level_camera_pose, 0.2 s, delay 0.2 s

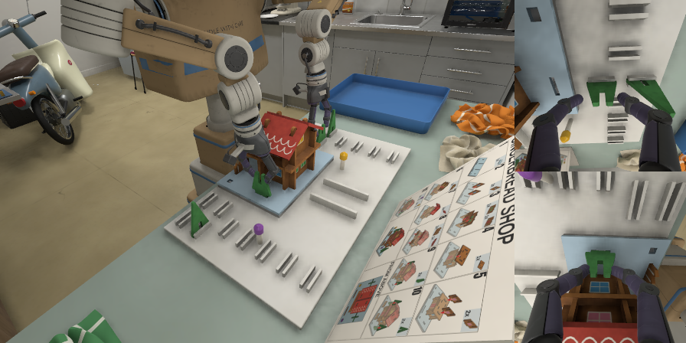R -22 433 545, 11 98 15, -78 0 62, 29, tips 0 -23 145, 0 23 146. L 179 451 802, 14 99 -10, 62 0 79, 52, tips 0 34 146, 0 -34 146. Base. Camera 528, -4 61 79, 100 7 0
R495608386511598515422500562029t500500500i500500500 L545613451514599490562500579052t500500500i500500500 B500500500

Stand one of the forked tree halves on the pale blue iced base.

R495609386511598515422499562014t500523490i500467484
